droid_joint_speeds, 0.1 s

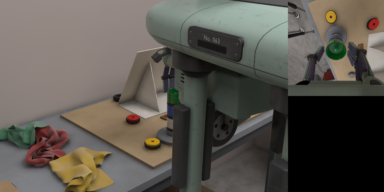R joints 87 106 -66 124 -64 100 -45, 558 -128 189, 1 0 -100, 100 -4 1, 70. Torso joints 585. Base. Camera -424 534 613, 82 -45 -35, -49 -87 -2

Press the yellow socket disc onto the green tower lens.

[-0.18, 0.11, 0.05, -0.01, 0.12, -0.03, 0.21, 0.42, -0.001, 0.000, 0.000, 0.00]
